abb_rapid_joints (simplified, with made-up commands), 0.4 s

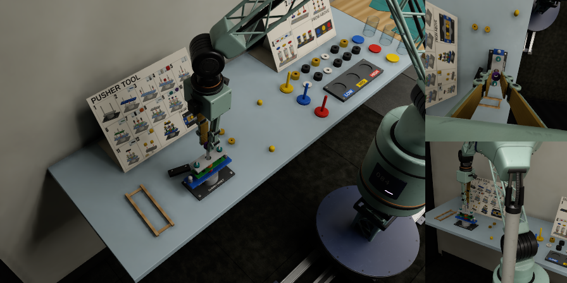R joints 34 30 101 0 49 -34, 650 -421 208, 0 0 -100, 0 100 0, 26. Torso joints 105. Base. Camera 1187 209 1197, -42 -48 -77, -75 66 0
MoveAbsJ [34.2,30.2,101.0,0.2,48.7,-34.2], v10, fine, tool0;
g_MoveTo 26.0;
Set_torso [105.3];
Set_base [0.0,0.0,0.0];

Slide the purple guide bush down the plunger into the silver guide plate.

MoveAbsJ [34.1,30.8,101.6,0.1,47.4,-34.1], v40, fine, tool0;
g_MoveTo 0.0;
Set_base [0.1,0.0,0.0];
